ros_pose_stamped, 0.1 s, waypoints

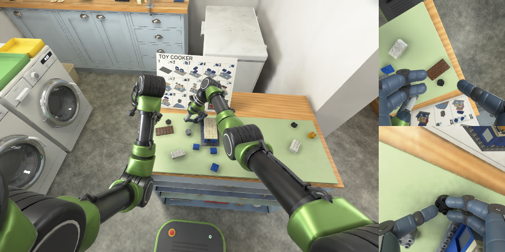R 665 24 20, 0 0 -100, 50 -87 0, 11, tips 0 -14 129, 12 14 131, -12 14 130. L 542 227 185, 0 0 -100, 49 87 0, 44, tips 0 31 129, 12 -30 130, -12 -30 131. Base. Camera 106 7 793, 56 5 -83, 9 -100 0
right_pose: {position: {x: 0.6648, y: 0.0241, z: 0.0201}, orientation: {x: 0.967, y: 0.257, z: 0.000, w: 0.001}}
right_gripper: {position: 0.0111}
right_thumb: {thumb_x: 0.0000, thumb_y: -0.0140, thumb_z: 0.1288}
right_index: {index_x: 0.0115, index_y: 0.0142, index_z: 0.1306}
right_middle: {middle_x: -0.0115, middle_y: 0.0141, middle_z: 0.1304}
left_pose: {position: {x: 0.5425, y: 0.2269, z: 0.1850}, orientation: {x: 0.253, y: 0.968, z: -0.003, w: 0.000}}
left_gripper: {position: 0.0437}
left_thumb: {thumb_x: 0.0000, thumb_y: 0.0311, thumb_z: 0.1295}
left_index: {index_x: 0.0115, index_y: -0.0296, index_z: 0.1304}
left_middle: {middle_x: -0.0115, middle_y: -0.0297, middle_z: 0.1306}
base: {forward: 0.0000, left: 0.0000, turn_left: 0.000}

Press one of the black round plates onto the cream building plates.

right_pose: {position: {x: 0.6648, y: 0.0235, z: 0.0198}, orientation: {x: 0.967, y: 0.257, z: 0.000, w: 0.001}}
right_gripper: {position: 0.0000}
right_thumb: {thumb_x: 0.0000, thumb_y: -0.0115, thumb_z: 0.1277}
right_index: {index_x: 0.0115, index_y: 0.0104, index_z: 0.1292}
right_middle: {middle_x: -0.0115, middle_y: 0.0112, middle_z: 0.1291}
left_pose: {position: {x: 0.5427, y: 0.2268, z: 0.1852}, orientation: {x: 0.257, y: 0.966, z: -0.002, w: 0.001}}
left_gripper: {position: 0.0440}
left_thumb: {thumb_x: 0.0000, thumb_y: 0.0304, thumb_z: 0.1293}
left_index: {index_x: 0.0115, index_y: -0.0297, index_z: 0.1303}
left_middle: {middle_x: -0.0115, middle_y: -0.0296, middle_z: 0.1304}
base: {forward: 0.0000, left: 0.0004, turn_left: 0.000}
